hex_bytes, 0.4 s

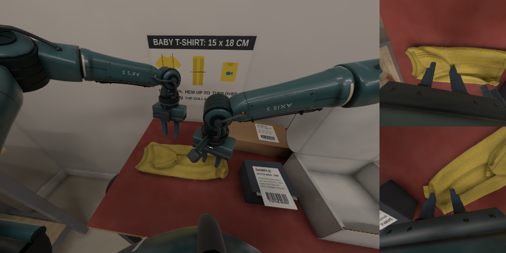R 71 352 266, 5 99 12, -88 -1 47, 33. L -74 327 374, -4 99 -12, 96 1 -27, 33. Base. Head 7 38. Camera 421, 0 61 79, 100 0 0

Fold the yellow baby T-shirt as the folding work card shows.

8BC8458A6763779544B328D0A1281F7FC7B46CBB2F800800800800800
